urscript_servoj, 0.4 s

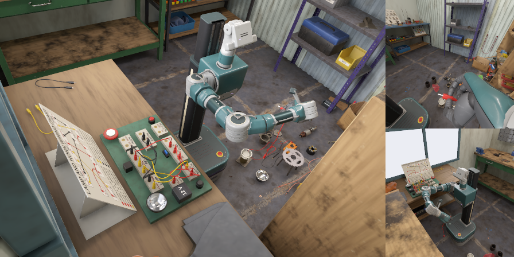R joints 99 10 -83 83 140 -78 -19, 361 169 855, -51 -13 -85, -24 97 -1, 0, tips 18 35 106, 20 56 108, 7 45 63, -10 43 56, -22 42 50. Torso joints 406. Base. Camera 867 -892 1791, -49 46 -74, 56 81 14
servoj([1.7239, 0.1680, -1.4516, 1.4561, 2.4433, -1.3658, -0.3348])
rq_move(254)
set_thumb([0.018, 0.035, 0.106])
set_index([0.020, 0.056, 0.108])
set_middle([0.007, 0.045, 0.063])
set_ring([-0.010, 0.043, 0.056])
set_little([-0.022, 0.042, 0.050])
set_torso([0.406])
set_base([0.000, 0.000, 0.0000])

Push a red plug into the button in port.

servoj([1.7205, 0.1696, -1.4566, 1.4598, 2.4415, -1.3615, -0.3382])
rq_move(255)
set_thumb([0.018, 0.042, 0.102])
set_index([0.020, 0.049, 0.104])
set_middle([0.007, 0.044, 0.063])
set_ring([-0.011, 0.043, 0.056])
set_torso([0.447])
set_base([0.000, 0.000, -0.0001])
